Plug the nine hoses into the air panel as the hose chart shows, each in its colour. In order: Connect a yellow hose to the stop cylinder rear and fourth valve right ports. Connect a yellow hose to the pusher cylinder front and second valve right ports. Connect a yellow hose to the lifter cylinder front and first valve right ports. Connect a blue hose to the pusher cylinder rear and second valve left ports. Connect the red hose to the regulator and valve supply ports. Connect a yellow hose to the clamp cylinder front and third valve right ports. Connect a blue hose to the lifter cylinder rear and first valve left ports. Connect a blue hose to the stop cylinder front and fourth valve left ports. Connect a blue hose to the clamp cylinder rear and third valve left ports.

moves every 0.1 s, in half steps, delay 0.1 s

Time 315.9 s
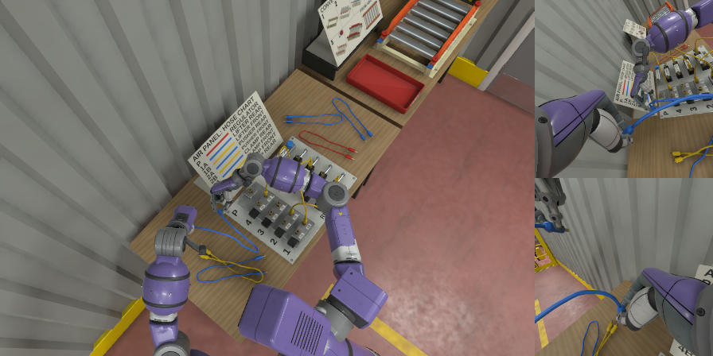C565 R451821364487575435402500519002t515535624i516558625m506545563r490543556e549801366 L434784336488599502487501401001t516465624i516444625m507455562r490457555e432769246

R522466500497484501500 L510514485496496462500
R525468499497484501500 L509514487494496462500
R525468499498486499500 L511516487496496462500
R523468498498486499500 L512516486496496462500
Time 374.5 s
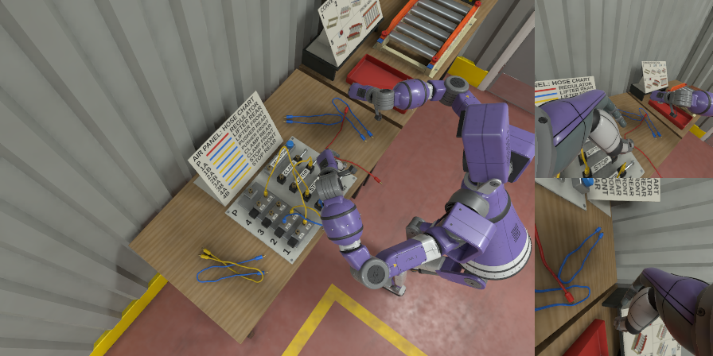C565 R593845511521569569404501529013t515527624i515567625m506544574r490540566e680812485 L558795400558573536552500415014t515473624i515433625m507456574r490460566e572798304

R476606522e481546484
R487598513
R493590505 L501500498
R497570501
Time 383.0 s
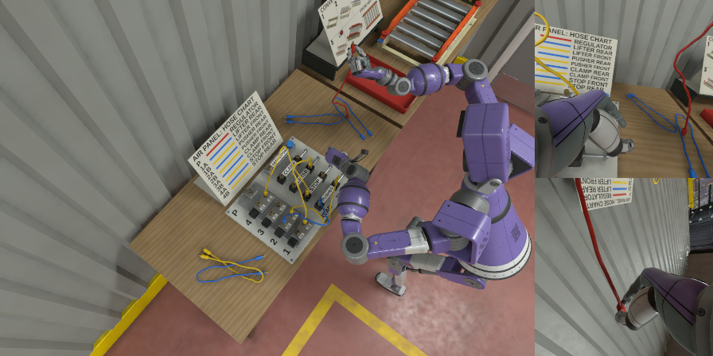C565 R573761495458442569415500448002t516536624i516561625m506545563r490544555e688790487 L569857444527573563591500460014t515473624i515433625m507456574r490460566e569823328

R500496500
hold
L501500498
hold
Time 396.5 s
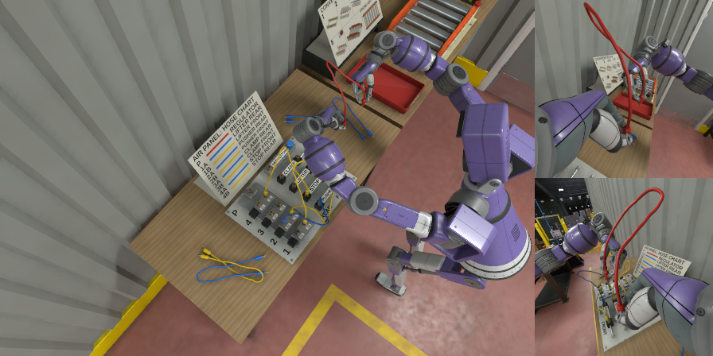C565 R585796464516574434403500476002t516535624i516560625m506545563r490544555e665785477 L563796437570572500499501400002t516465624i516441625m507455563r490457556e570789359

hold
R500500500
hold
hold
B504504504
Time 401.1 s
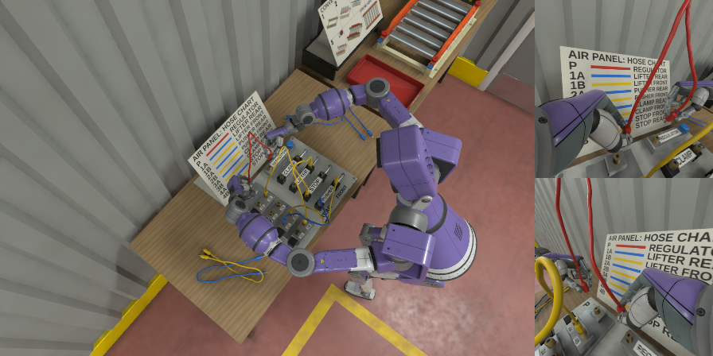C565 R496849435479573435403495525001t512536624i517559625m506545562r490544555e601804477 L474850405550572549569502427002t516465624i516441625m507455563r490457556e522817315

R499546502 L500548500
R500534500t504515495 L500534500
R500522500t500516495 L500520500
R500510500 L500510500
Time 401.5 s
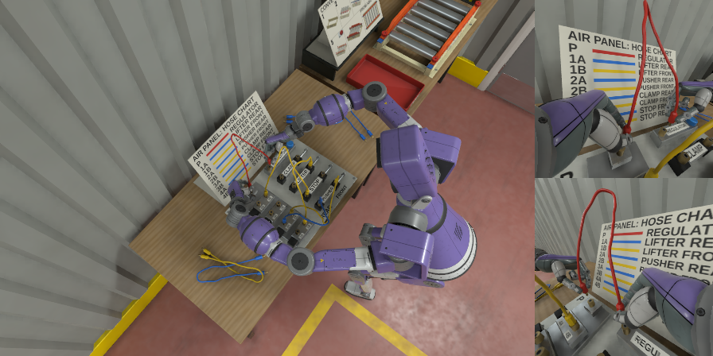C565 R495859435478574436404495527002t520535624i516560625m506545562r490544555e600808477 L474860405550572549569501428002t516465624i516441625m507455563r490457556e523822317

R500504500
hold
hold
Rt499515494m500500501
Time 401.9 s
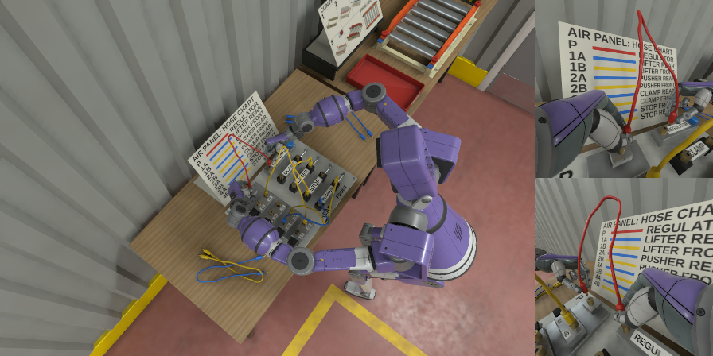C565 R495861435478574436404495527002t519535625i516560625m506545562r490544555e600809476 L474861405549572549569502428002t516465624i516441625m507455563r490457556e523822317

hold
hold
hold
hold
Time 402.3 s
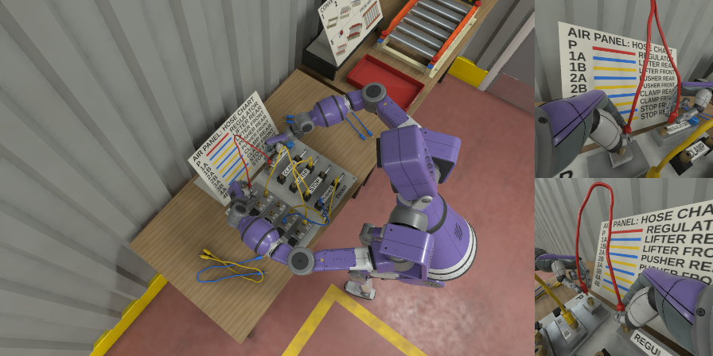C565 R495861435478574436404495527002t517536624i516560625m506545563r490544555e600809476 L474861405549572549569502428002t516465624i516441625m507455563r490457556e523822317

hold
hold
hold
hold
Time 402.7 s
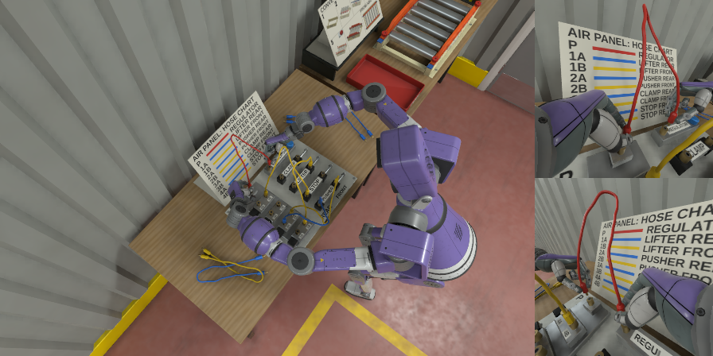C565 R495861435478574436404495527002t517536624i516560625m506545563r490544555e600809476 L474861405549572549569502428002t516465624i516441625m507455563r490457556e523822317

hold
Rt499515495i503484494
hold
hold
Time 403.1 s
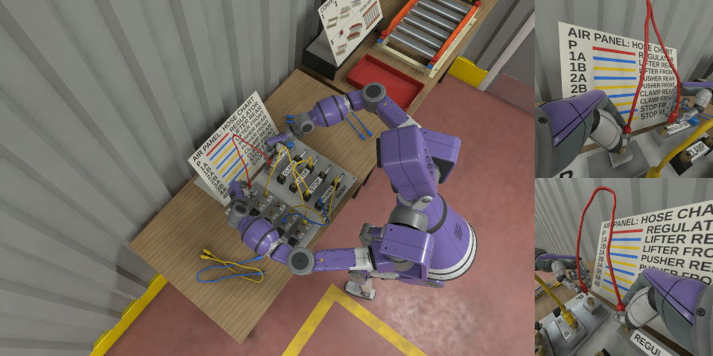C565 R495861435478574436404495527002t517536624i516560625m506545563r490544555e600809476 L474861405549572549569502428002t516465624i516441625m507455563r490457556e523822317

hold
hold
hold
hold
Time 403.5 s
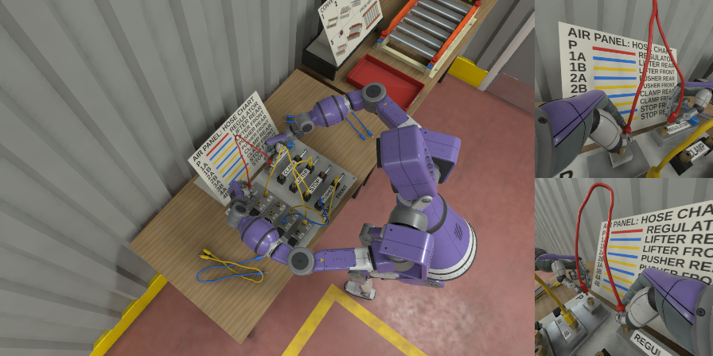C565 R495861435478574436404495527002t515536624i516560625m506545563r490544555e600809476 L474861405549572549569502428002t516465624i516441625m507455563r490457556e523822317

hold
hold
R500502500 L500504500
R500506500498500499500 L500508500
R498512499496500498500 L500512500
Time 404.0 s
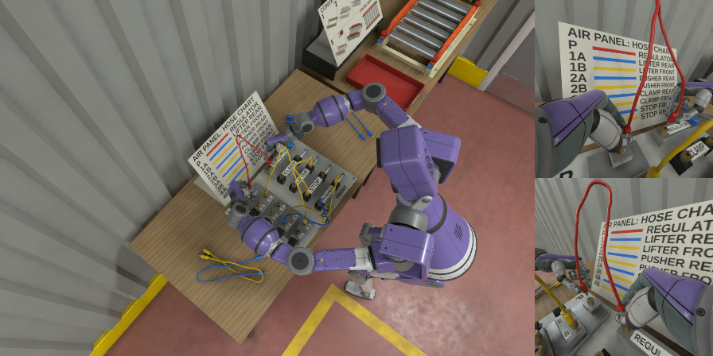C565 R495861435478574436404495527002t515536624i516560625m506545563r490544555e600809476 L474861405549572549569502428002t516465624i516441625m507455563r490457556e523822317

R497514501496500498500 L499514502
R499514502496500498500t503515495 L501514503
R499512502 L502514501498500499500
R500512500 L500512500
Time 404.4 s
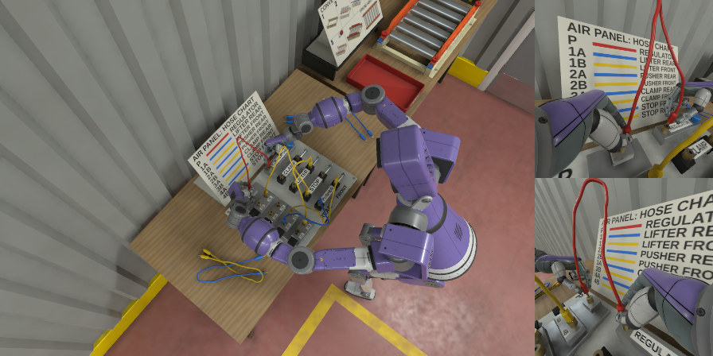C565 R495864435479572434404497528002t515536624i516560625m506545563r490544555e599812476 L473864406549572549569502428002t516465624i516441625m507455563r490457556e524824318

R500510500 L500510500e500496500
R500506500 L500506500
R500504500
hold
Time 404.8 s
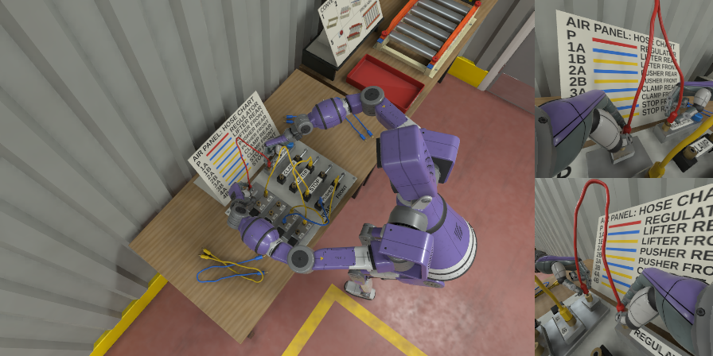C565 R495865435479572434404497528002t516535624i516560625m506545563r490544555e599814475 L474866406550572549570501428002t516465624i516441625m507455563r490457556e523824319

hold
L500502500
hold
Rt502517494i502483494
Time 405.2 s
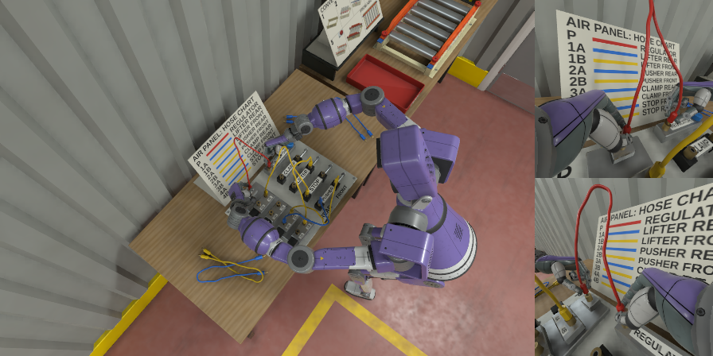C565 R495866435479572434404497528002t516535624i516560625m506545563r490544555e599814475 L474866406550572549569501428002t516465624i516441625m507455563r490457556e523824319

Rt502520492i503480492
Rt503524490i504477490
Rt503526489i505474488 L500502500
R500504500t504528487i506472486 L500504500t502473488i505525489
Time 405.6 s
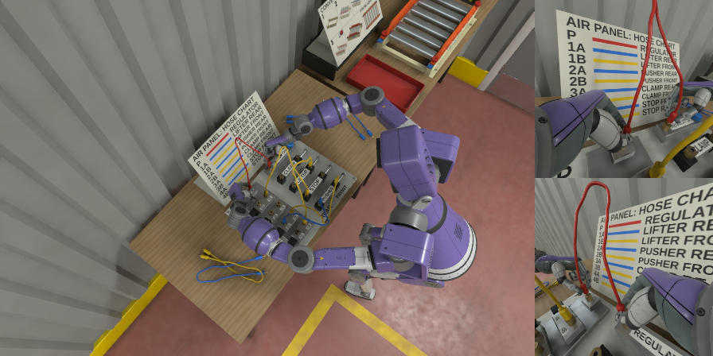C565 R495866435479572434404497528001t516536624i516560625m506545563r490544555e599814475 L474866406550572549569501428002t516465624i516441625m507455563r490457556e523824319

R500506500t504530486i506470485 L500508500
R500510500t504529487 L500510500t502472488
R501512498t503528487i506471486 L500514500t502473488i505526488
R501512498
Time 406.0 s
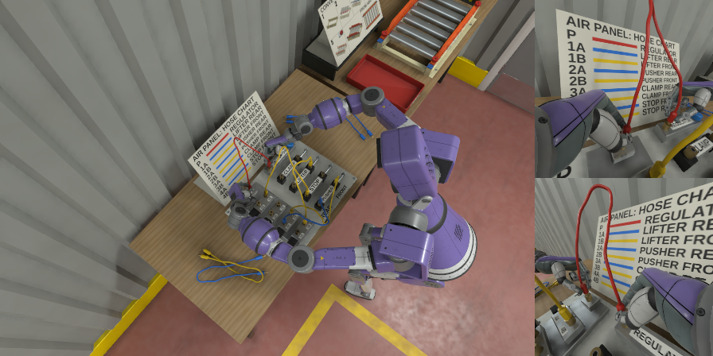C565 R495866435479572434404497528001t516536624i516560625m506545563r490544555e599814475 L474866406550572549569501428002t516464624i516441625m507455563r490457556e524824319

hold
hold
Rt503527488i506472487
hold
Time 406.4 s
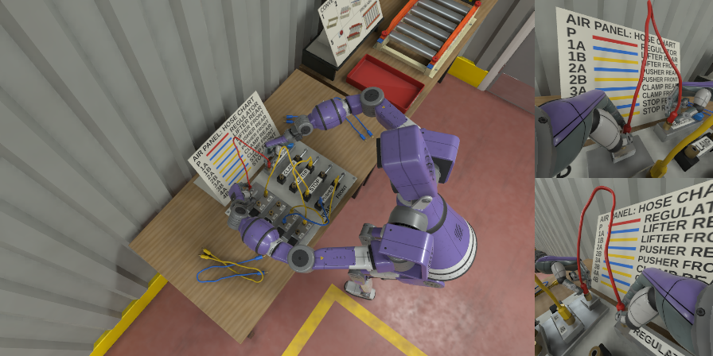C565 R495867435479572434404497528001t516536624i516560625m506545563r490544555e599815475 L473867406550572549569501428001t517464624i516441625m507455563r490457556e524824320

hold
R500502500t502520493i504480492 L500502500t500481492i503519492
R500498500t500506498i501494498 L500500500t500494498i501506498
Rt500499500i500501500 L500498500t500501500i500499500
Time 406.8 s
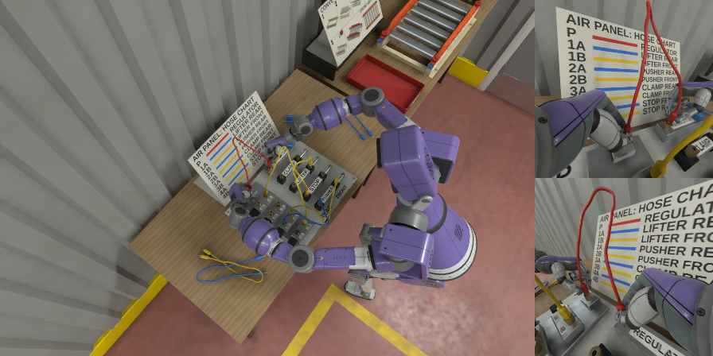C565 R495867435479572434404497528001t516536624i516560625m506545563r490544555e599815475 L473867406550572549569501428002t517464624i516441625m507455563r490457556e524824320

R499496497t500499500i499501500 Lt500501500i500499500
Rt500498500i499501500 L500496500t500502500i500498500
R498492499t500498500i499501500 L500492500t500502500i500498500
R500484500499500497500t500496499i499503499 L500484500t500502500i500498500
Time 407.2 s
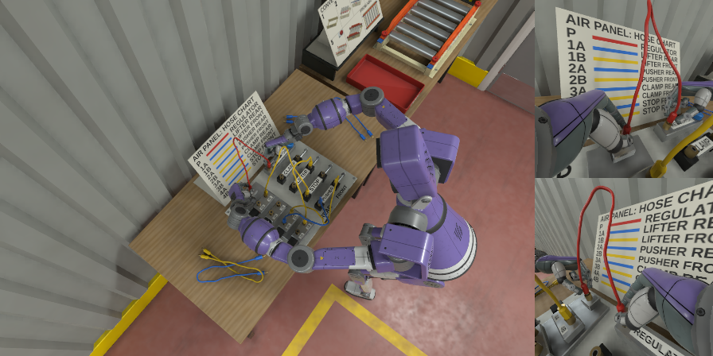C565 R495866435479572434404497528004t516534624i516562626m506545563r490544555e599814475 L473867406550572549569501428005t516467624i516438625m507455563r490457556e524824319

R501476498t501497500e496478503 L501476498
R499474497499500497500t500498500 L501470498t500503500m500502503r500502504
R499476497t500498500i500500501m500498503r500498504 L500470500t499502500m500501504r500503506
R501486498t499499500m500499503r500499505 L500482500t499502500m500501507r500502506
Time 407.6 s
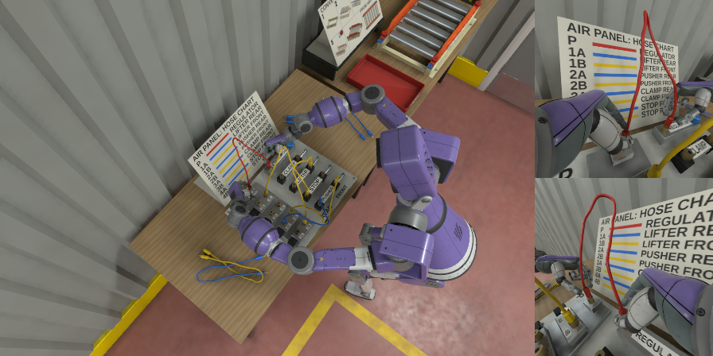C565 R495862434480572433404499528009t516531624i515565625m507545563r490544555e599811476 L474862405550572549570501428008t516469624i516436625m507455563r490458557e523822318

R500494500t499499500i500499500m500499508r500497508 Li499499500r500501506
Rm500500505r500498507 Lr500500504
Rm500500503r500499505 Lm499500502r500500503
Rt499501500i500497500m500500505r500500503 Lt499499500i500503500m499500505r500500502
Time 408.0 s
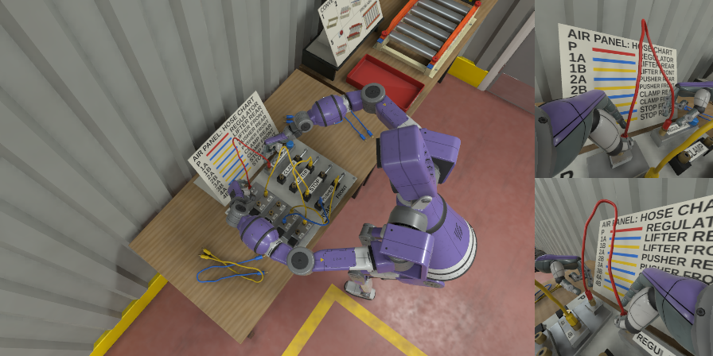C565 R495860434480572433404499528009t515529624i515565625m507543569r490541563e599810476 L474860405550572549569501428010t515471624i515435625m507456570r490460564e523821317

Rt500504500i501496500 Lt500496500i501505500
Lm500500503
Ri500495500 Li501505500
Rt500503500i500496500 Lt500497500i500505500
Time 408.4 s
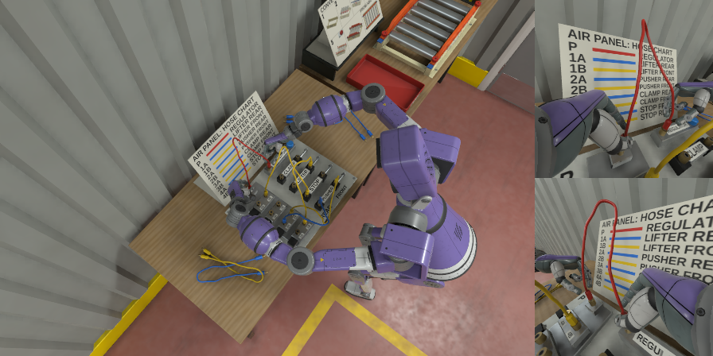C565 R495860434480572433404499528005t515532624i516561625m507543574r490541566e599810476 L474860405550572549569501428005t515468624i516439625m506456574r490460566e523821317

Ri500496500 Li500505500
Rt500503500i501495500 Lt499497501i500505500
Rt500503500i501495500 Lt500497501i501505500
Rt500503500i501495500 Lt500496500i501505499
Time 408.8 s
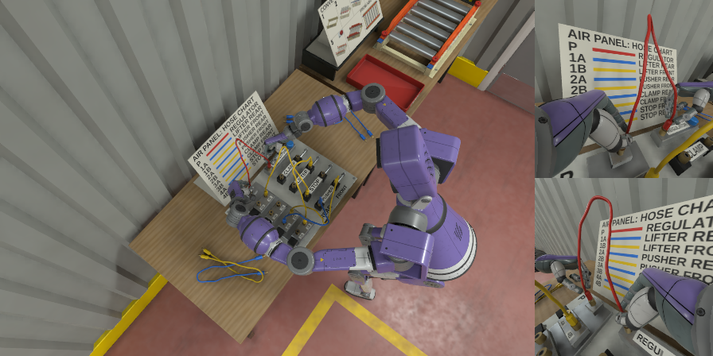C565 R495860434480572433404499528000t515535624i516557626m507543574r490541566e599810476 L474860405550572549569501428000t515465624i516444626m506456574r490460566e523821317

Rt500503500i501494499 L500502500498500499500t500494500i501506499
Rt500504500i501494499 L500502500t500493499i501506498
Rt499505500i500494499
Rt499506500i500498500 Lt501487496i502513496m500500499r500500499
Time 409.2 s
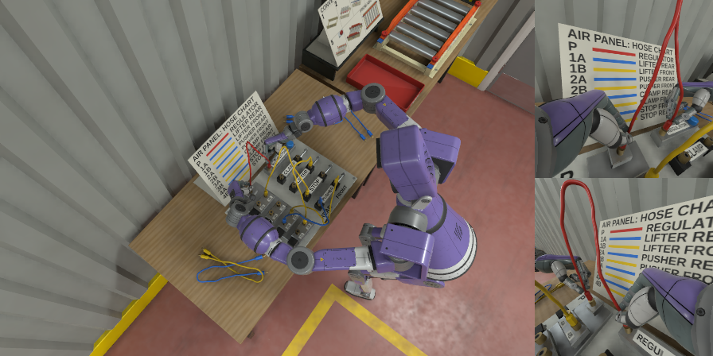C565 R495860434480572433404499528000t516536625i517554626m507543574r490541566e599810476 L473860405550572548569500428000t515464626i516446626m506456574r490460566e523821317

Rt499508499 Lt502477491i504524490m500500497r500500497
Rt500509497i501491497 Lt503469485i506533484
Rt502519492i504478491m500500497r500500498 Lt503467485m500500497r500500497
Rt503528487i506468485r500500497 Lm500500497r500500497
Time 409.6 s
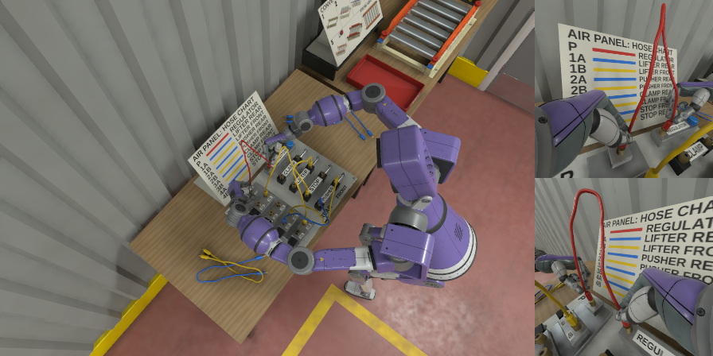C565 R495860434480572433404499528000t515538625i516555627m507543574r490541566e599810476 L474860405550572548569500428000t515463626i517447626m506456572r490460564e523821317

Rt503531486i506468484m500500497 Lm500500497r500500497
Ri506469484m500500497r500500497 Li506531484m500500497r500500497
Rm500500497r500500497 Lm500500497r500500497
Rm500500497 L500504500m500500497
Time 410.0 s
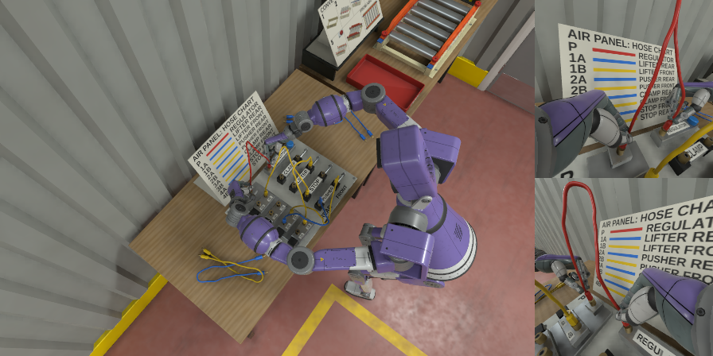C565 R495860434480572433404499528000t516538625i517551626m507543571r490541563e599810476 L474860405550572548570500428000t515464626i517447626m506456568r490460560e523821317

R500504500m500500497r500500497 Lm500500497r500499498
R500506500m500500497 L500506500m500500497r500499498
R499510502m500500497r500501497 L500510500
R499514502m500500497 L498516499m500499498r500499499
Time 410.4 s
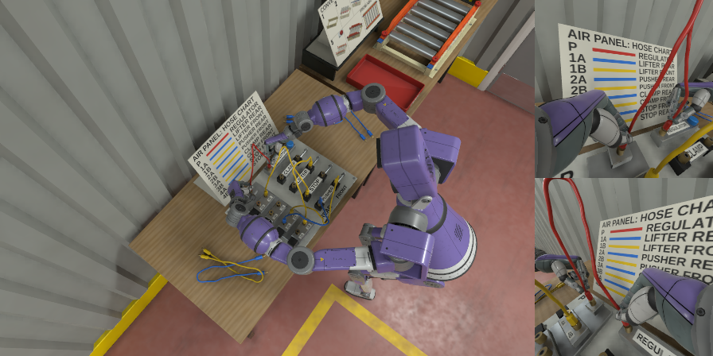C565 R495860434480572433404499528000t516539625i517551626m507544567r490541559e599810476 L474860405550572548570500428000t515464626i517447626m506456565r490459558e523821317

R499520502r500501498 L496520498
R498524504501500498500m500501498r500501498 L496524498r500499499
R497528505 L496528498r500499499
R499532506r499501499 L496532498498500499500r499499499
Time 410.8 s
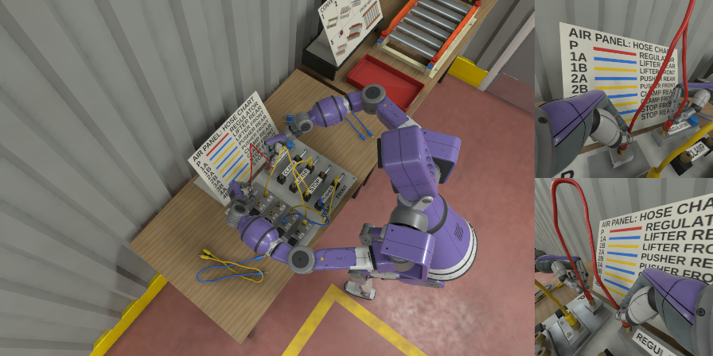C565 R495861435480572433404499528000t516539625i517551626m507544564r490542557e599811476 L473861405550572549570501428000t516464626i517448626m506455563r490458557e523822319

R501536503m500501499 L498536499
R502538501 L498538499
R500532500 L499530502
hold
